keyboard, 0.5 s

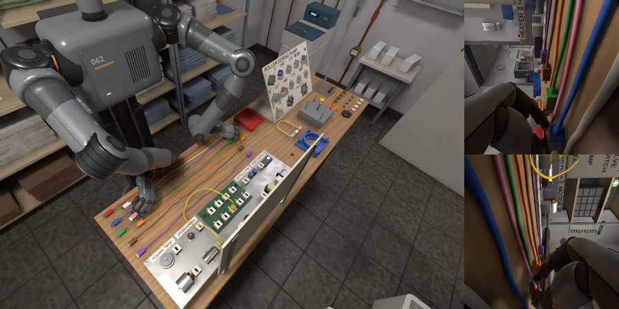R -303 840 338, -53 59 -61, 61 -24 -76, 0, tips 14 35 123, 25 60 126, 6 44 70, -13 40 62. L 82 841 777, 54 59 60, -83 24 51, 2, tips 15 -33 123, 25 -58 125, 6 -44 69, -13 -41 61. Base. Camera 858, 6 79 60, 100 -8 0

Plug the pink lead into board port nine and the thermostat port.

R> d5 r11 s1 i2 l2 x1 thumb 1 8 -3 index -1 -7 -5 middle 0 0 -4 ring 0 1 -3 L> a3 r15 s10 k3 j2 x2 thumb 1 -7 -3 index -1 7 -4 middle 0 0 -4 ring 0 -1 -3
